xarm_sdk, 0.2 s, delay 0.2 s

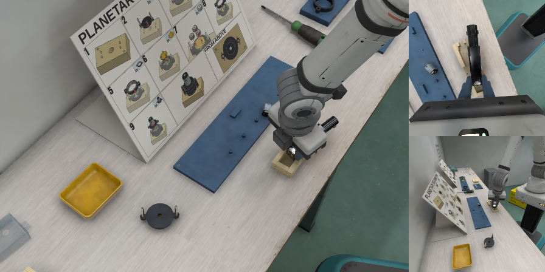R 419 -120 38, -10 -20 -97, -72 69 -6, 22. Base. Camera 529 542 955, 6 -58 -81, -99 -15 3
arm.set_servo_cartesian([419.0, -120.3, 38.2, -176.4, -12.4, -134.4])
arm.set_gripper_position(166)
base.move(0.0, 0.0, 0.0)

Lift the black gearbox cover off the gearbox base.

arm.set_servo_cartesian([424.1, -113.2, 36.3, -176.6, -11.7, -135.7])
arm.set_gripper_position(1)
